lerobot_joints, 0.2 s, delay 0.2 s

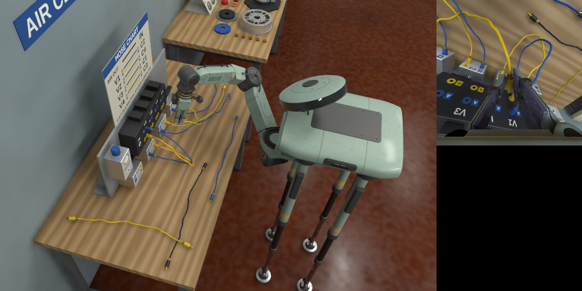R joints 57 118 -59 97 119 -103 29, 671 26 250, 18 9 -98, -42 91 1, 15. Torso joints 579. Base. Camera 216 1169 1528, 15 -63 -76, -96 -28 4
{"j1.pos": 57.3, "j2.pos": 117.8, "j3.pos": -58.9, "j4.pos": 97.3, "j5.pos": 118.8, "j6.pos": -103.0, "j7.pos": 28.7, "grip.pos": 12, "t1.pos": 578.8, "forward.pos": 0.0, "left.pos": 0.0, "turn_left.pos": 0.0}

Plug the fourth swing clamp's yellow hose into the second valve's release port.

{"j1.pos": 53.2, "j2.pos": 115.5, "j3.pos": -64.7, "j4.pos": 96.8, "j5.pos": 111.5, "j6.pos": -101.1, "j7.pos": 43.9, "grip.pos": 0, "t1.pos": 578.4, "forward.pos": 0.0, "left.pos": 0.0, "turn_left.pos": 0.0}
